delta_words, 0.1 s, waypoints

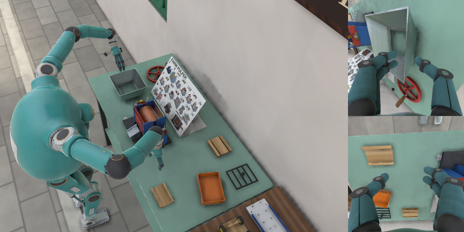R -38 1410 856, 0 100 0, -46 0 89, 74, tips 0 -46 146, 12 45 147, -12 45 147. L -300 1468 1602, 29 77 -57, -35 64 68, 36, tips 0 27 145, 12 -26 146, -12 -26 147. Base. Camera 1581, 3 77 63, 100 -4 0

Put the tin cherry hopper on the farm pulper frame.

R right 1 away 1 open 1t500499500i500500500m500500500 L right 6 down 13 near 11 tipaway 0 close 1t500500500i500500500m500500499 B500500500
